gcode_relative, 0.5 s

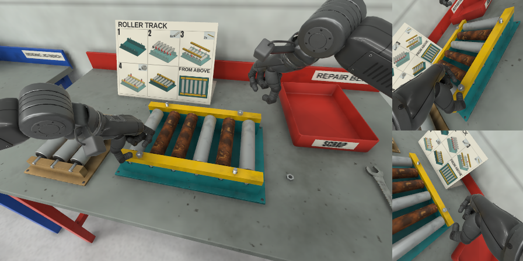R 600 -58 165, 1 -1 -100, 87 49 0, 17, tips 17 25 106, 17 70 107, 6 43 74, -10 40 66, -21 39 60. L 422 241 80, 0 0 -100, -86 52 0, 17, tips 17 -25 106, 17 -70 107, 6 -44 74, -10 -40 66, -21 -39 60. Base. Camera 162 19 456, 69 16 -71, 20 -98 -3

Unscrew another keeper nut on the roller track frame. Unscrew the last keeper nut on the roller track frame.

T1 G91 G1 X13.5 Y16.3 Z-26.3 A0.3 B0.2 C-0.2 S17.2
T2 G91 G1 X-0.3 Y-0.2 Z0.2 A0.0 B0.0 C0.0 S18.0
